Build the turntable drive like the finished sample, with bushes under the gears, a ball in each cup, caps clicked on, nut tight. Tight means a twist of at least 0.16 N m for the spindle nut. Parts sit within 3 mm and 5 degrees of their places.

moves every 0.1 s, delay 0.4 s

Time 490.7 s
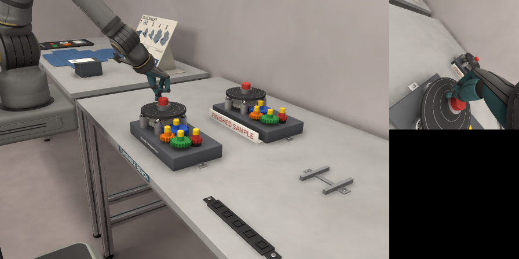C523 R471583507499600502580499560000t508544602i516533602m505537561e396482484

R501500498500505500500
R501500498500505500500
R501500498500505500500
R501500498500506500500
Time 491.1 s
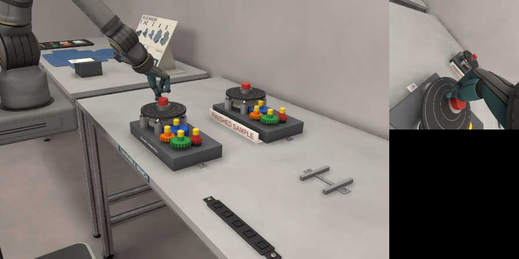C523 R471583508499600502584500555000t508544602i516533602m505537561e395481485

R501500497500506500500
R501500498500506500500
R500500498500506500500
R500500498500506501500
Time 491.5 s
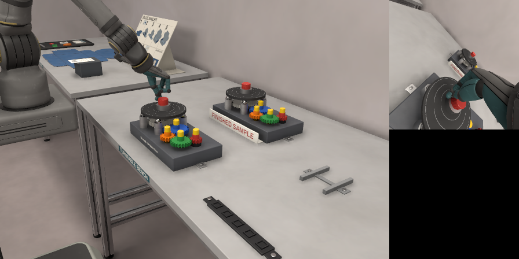C523 R471583508499600502586500550000t508544602i516533602m505537561e395481486

R500500498500506501500
R501500498500506500500
R501500498499505500500
hold
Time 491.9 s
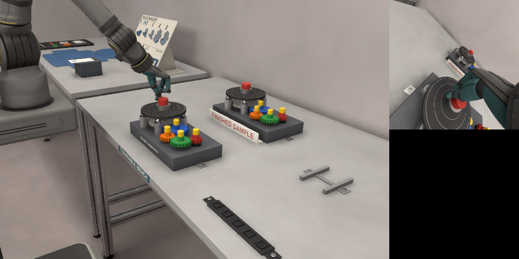C523 R471583508499600502589500545000t508544602i516533602m505537561e394481487

hold
R501500498500501500500
hold
hold
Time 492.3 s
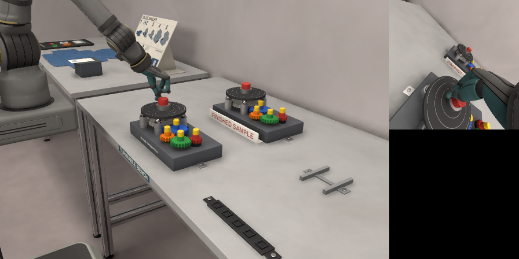C523 R471583508499600502592500540000t508544602i516533602m505537561e393480488

hold
Rt505490503i498512504
Rt504480504i497522506
Rt504473504i497531505
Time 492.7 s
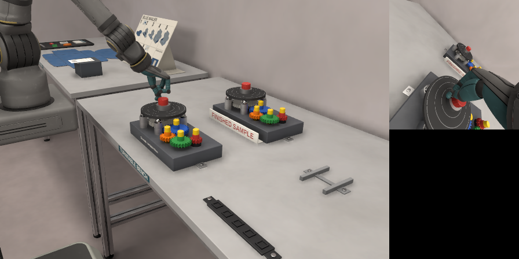C523 R471583508499600502592500539000t508544602i516533602m505537561e393480488

Rt503469503i497534504
hold
Rt504477502i498521501
hold
hold
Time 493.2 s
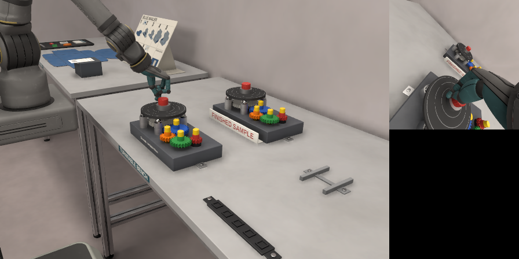C523 R471583507499600502592500539000t507542600i516536601m505537562e393480488

hold
hold
hold
hold
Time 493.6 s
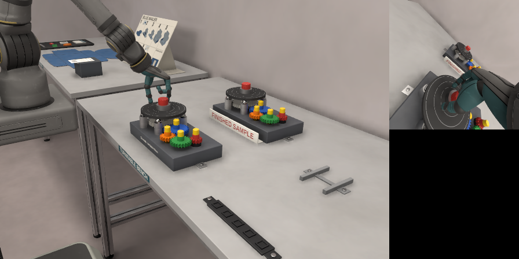C523 R472583507499600502592500538028t512511605i513568605m505537562e393480488

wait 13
R501500500500493500500
R501500500500486500500
R501500500500480500500
R500500500500478500500
R500500500500478500500
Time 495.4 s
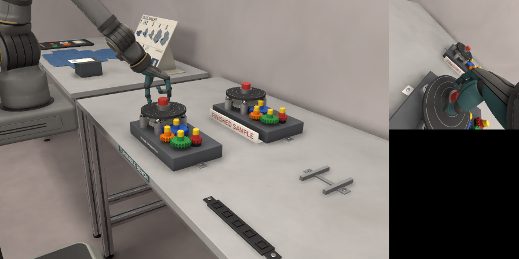C523 R471583507499600502592500539030t512510605i512568605m505537562e394480488

R500500500500478500500
R500500500501478500500
R501500500501478500500
R501500500501478500500
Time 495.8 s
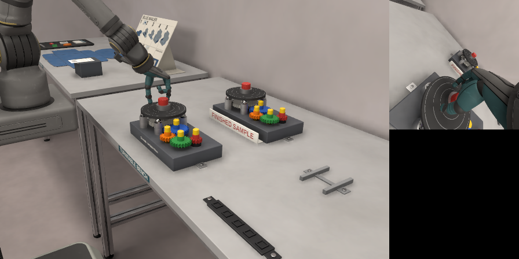C523 R471583507499600501581500559030t512510605i512568605m505537562e396482484

R501500500500477500500
R500500500500477500500
R500501500500479500500
R500501500500485500500
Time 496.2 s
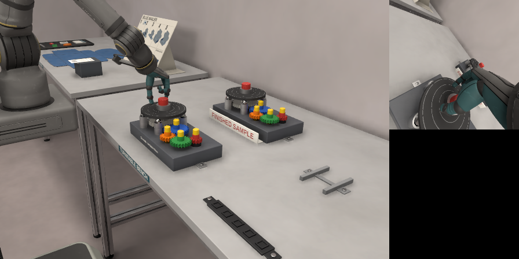C523 R471583507499600502564500577030t512510605i512568605m505537562e399484480

hold
R500500500
R500499500500499500500
hold
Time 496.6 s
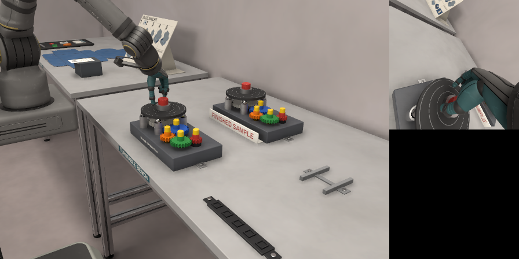C523 R471583507499600501545499589030t512510605i512568605m505537562e403486478

hold
R501498501500499500500
R501497501500498500500
R501495501500497500500
R500493500500495500500
R501491499500493500500
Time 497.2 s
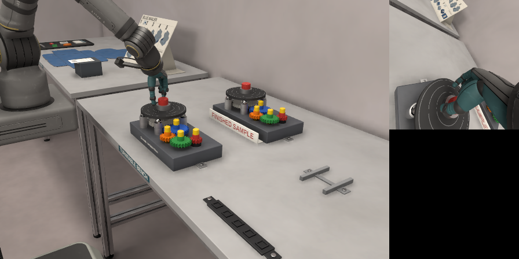C523 R471583507499600501542499591030t512510605i512568605m505537562e403487477

R502490498500492500500
R504491496500490500500
R506492495500489500500
R506495494500489500500
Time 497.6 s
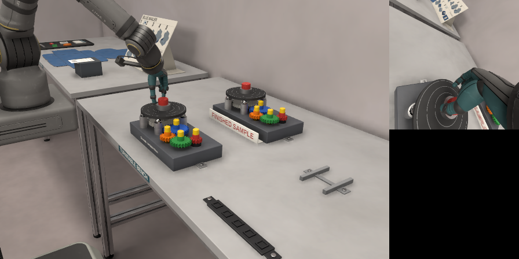C523 R471581507499600501539499592030t512510605i512568605m505537562e403486478

R506497494500490500500
R505499494500492500500
R505499493500493500500
R505499494499495499500
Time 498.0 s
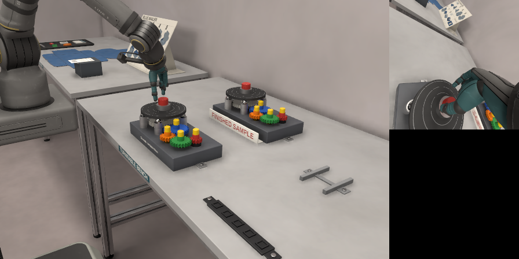C523 R472578506499600501528499596030t512510605i512568605m505537562e404488477

R503499495
R502499498500498500500
hold
hold
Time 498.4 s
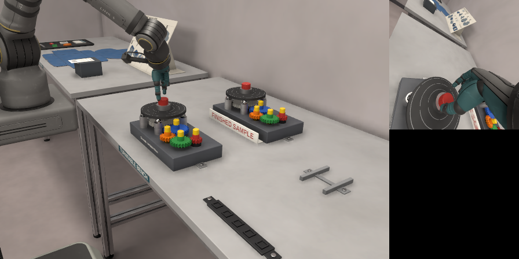C523 R474578504499600501519499598030t512510605i512568605m505537562e407489475

R501500500500500500500
hold
hold
Ri500501500m500500501
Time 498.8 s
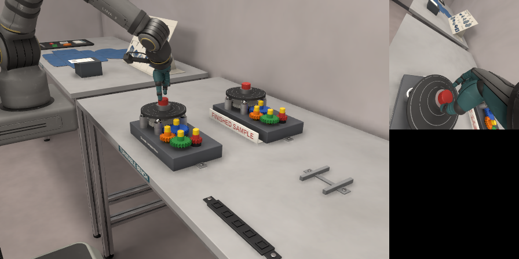C523 R475578503499600501517499599030t512510605i512568605m505537562e407490475

Rt500495501i501506501m500501510
Rt500488500i503513500m499508526
Rt501483499i505515500m498532539
Rt501484498i504515498m499550532
Rm500539517
Rm500526503
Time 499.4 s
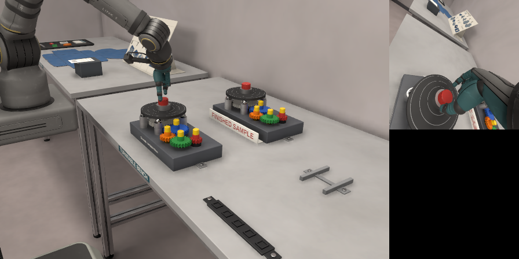C523 R475578503499600501517499598038t512505606i513574606m505537573e407490475

Rm500511500
hold
Rt500502500i500499500m500501499
R500501500t500510501i500494501m500493499
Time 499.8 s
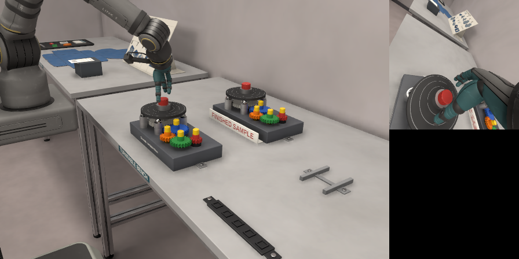C523 R475578503499600501517499598081t513490603i517589604m504583606e407490475

R500502500t500515501i500489501m500489500
R500504500t500515501i500486501m500487501
R500506500t499507500i501488500m500487500
R500508500t499505500i501496500m500495500
R500509500t500504500i500496500m500495500
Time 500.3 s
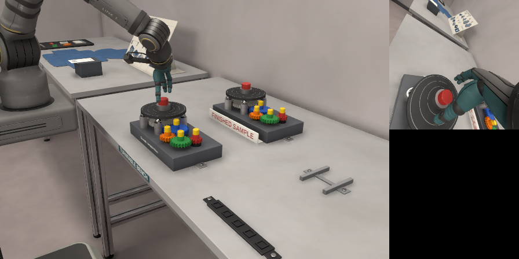C523 R475578503499600501517499598077t513495604i517585605m504585605e407490475

R500508500499500500500t500505500i500499500m500499500
R500507500t501508500i500496500m500498500
Rt500501500i500500499
Rt500498500i500499500m500499500
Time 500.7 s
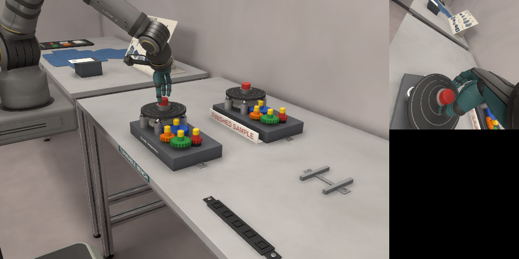C523 R475580502499600501517499598054t512506604i518573605m504573605e408491474

hold
hold
hold
Rt500503500i500497500m500496500
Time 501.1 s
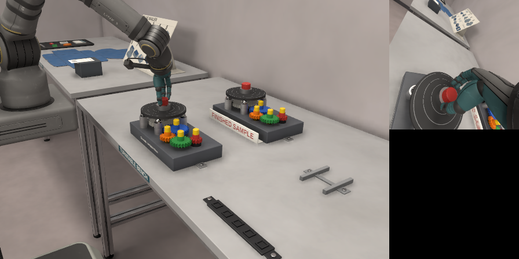C523 R475582502499600500517500598046t513512605i518570605m504571605e409491474

R501500500t500505500i500495500m500495500
Rm500495500
Rt500504500i500495500m500495500
R501500500t500504500i500495500m500494500
Rt500504500i500495500m500495500
R501500500t500504500i500494500m500494500
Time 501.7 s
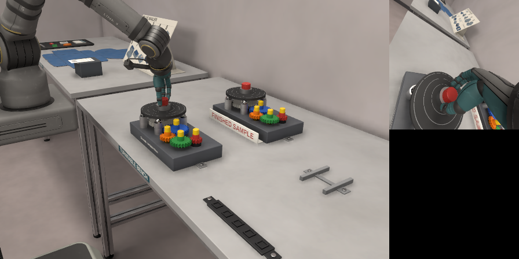C523 R475582502499600500517500598041t513512605i518566605m504566606e409491474

Rt500504500i500494500m500494500
Rt500504500i500494500m500494500
Rt500505500i500494500m500494500
Rt500505499i500496499m500498499
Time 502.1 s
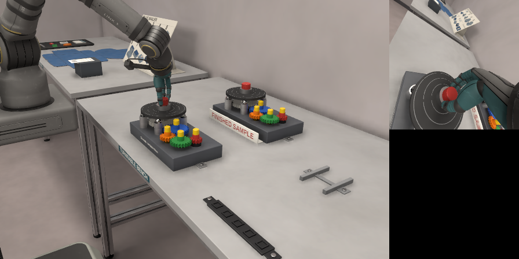C523 R475582502499600500517500598031t513517605i518560605m504560606e409491474

Rt501514496i499491497m500496497
Rt502523492i499486494m500493496
Rt502524492i499484494
Rt502524492i499483494m500491497
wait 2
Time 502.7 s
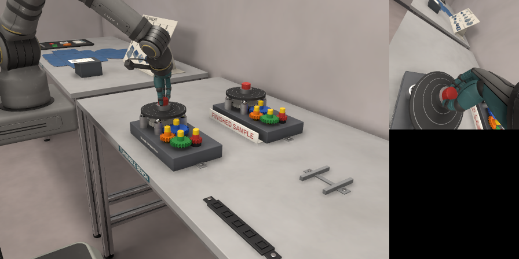C523 R475582502499600500517500599023t513520604i518556605m504556605e409491474

Ri500484495
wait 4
R500499500500503500500
R500499501500507500500
R500499501500510500500
R500499501500511500500
R501499501500511500500t505524492
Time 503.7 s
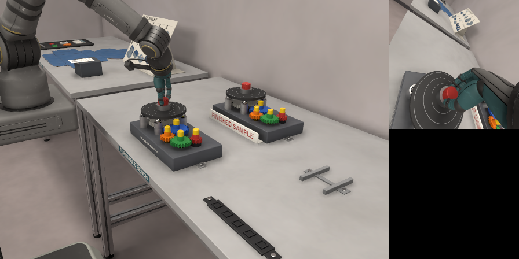C523 R475582502499600500518500598022t512521604i518556605m503555605e409491474

R501499500500511500500
R501499500500511500500
R501498500500511500500
R501498500500509500500
